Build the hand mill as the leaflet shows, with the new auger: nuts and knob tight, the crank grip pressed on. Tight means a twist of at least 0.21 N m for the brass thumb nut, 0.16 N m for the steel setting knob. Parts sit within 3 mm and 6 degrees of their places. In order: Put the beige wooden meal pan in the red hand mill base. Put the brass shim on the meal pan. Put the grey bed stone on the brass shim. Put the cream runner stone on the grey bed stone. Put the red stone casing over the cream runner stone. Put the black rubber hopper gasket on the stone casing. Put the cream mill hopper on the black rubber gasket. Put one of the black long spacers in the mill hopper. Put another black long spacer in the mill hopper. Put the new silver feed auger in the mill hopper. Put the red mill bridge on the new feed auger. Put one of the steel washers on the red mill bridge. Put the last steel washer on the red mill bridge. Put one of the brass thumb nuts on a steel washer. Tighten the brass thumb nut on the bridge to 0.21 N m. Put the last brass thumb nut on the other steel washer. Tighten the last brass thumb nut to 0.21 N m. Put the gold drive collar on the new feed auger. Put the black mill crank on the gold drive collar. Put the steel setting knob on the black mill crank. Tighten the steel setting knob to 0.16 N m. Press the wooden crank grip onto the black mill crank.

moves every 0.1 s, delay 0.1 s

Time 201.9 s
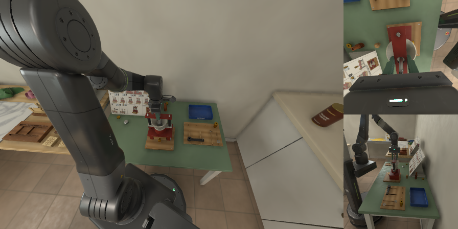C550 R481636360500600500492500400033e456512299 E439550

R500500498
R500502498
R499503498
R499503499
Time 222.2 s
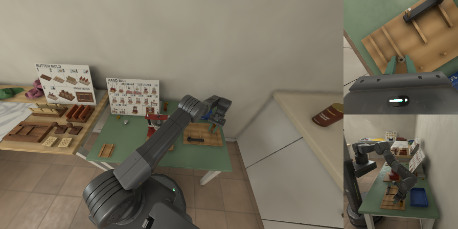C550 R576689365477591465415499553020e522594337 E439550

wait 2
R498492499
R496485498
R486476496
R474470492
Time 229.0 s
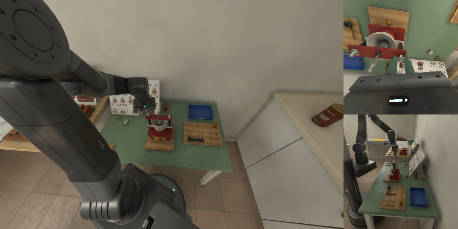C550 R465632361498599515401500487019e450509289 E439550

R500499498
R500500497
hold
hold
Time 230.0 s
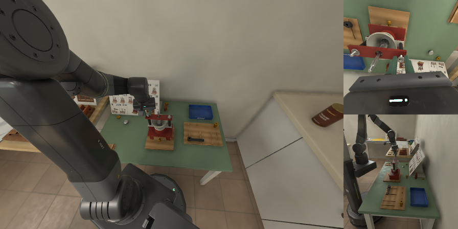C550 R465633361498599515401500487019e450509289 E439550

R499505499
R500504499
R499504499
R499503499
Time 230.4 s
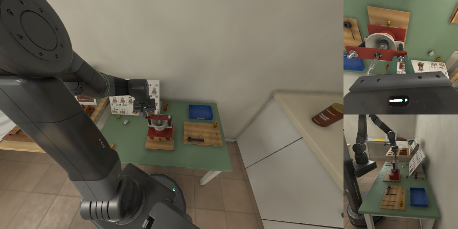C550 R465635361498599515401500487019e450509291 E439550

hold
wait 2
R499500499500500500514
R499500499501500500511
hold
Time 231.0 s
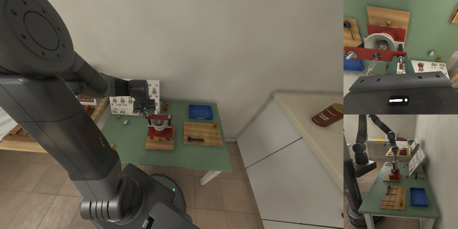C550 R465636361498599516401500487019e450509291 E439550

R500499499
R500499499
hold
hold
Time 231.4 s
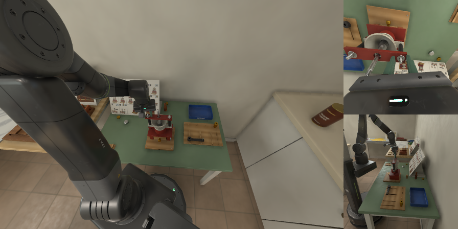C550 R465635361498599516401500487030e450509291 E439550

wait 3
R499492498
R498484497500499500500
R494480499499497500500
R487482505498495499512
R473489516498491499500
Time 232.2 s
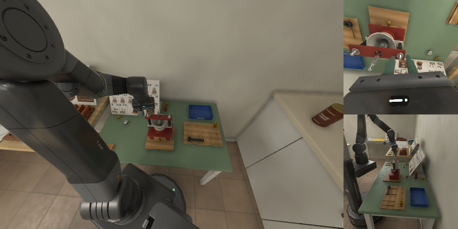C550 R463629361498599515401500484030e449508286 E439550

R461500524497487499500
R455514528497487499500
R454525527498489500500
R454532525498491500500
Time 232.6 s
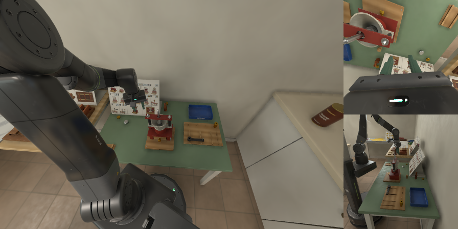C550 R446631372497599510406501467042e442512299 E439550

R455536523499493500500
R456538522499493500500
R456539521499492500500
R455538521498491499500
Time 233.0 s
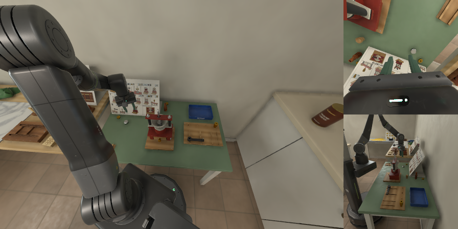C550 R427647382497600507410500456042e430523316 E439550

R454537522498489499500
R454536521499488500500
R454534520499488499500
R456533520498489499500
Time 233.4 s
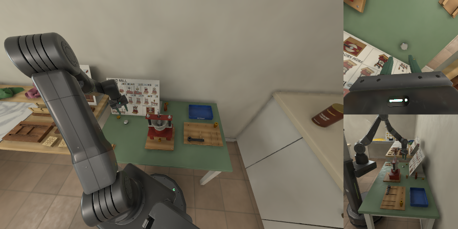C550 R407664392498600503419500442042e416538329 E439550

R459533519498489499500
R468529515499490499500
R477523511500493500500
R488517506500496500500
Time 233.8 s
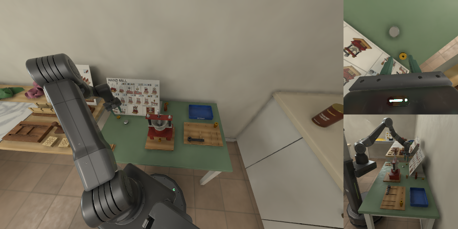C550 R391677399500600500429500430042e406553337 E439550

R497512502
R500505499
R500500499
hold
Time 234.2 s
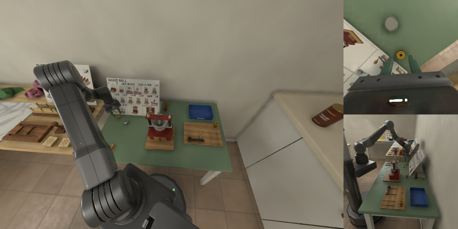C550 R388682401500600500430500428042e405556339 E439550

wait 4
R501498499
hold
hold
R501499499
hold
R501500499
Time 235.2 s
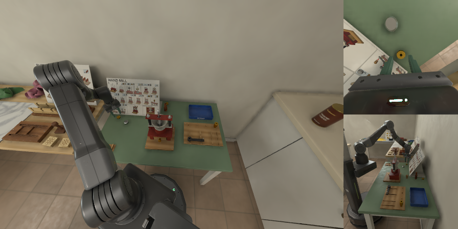C550 R389682401500600500430500428042e405556339 E439550

R500505499
R500512499
R499517500
R499519500
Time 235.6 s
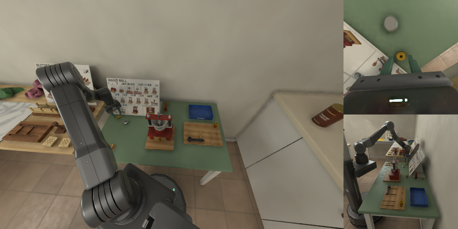C550 R389687401500600500430500428042e404559340 E439550

R499516500
R500511498
hold
hold
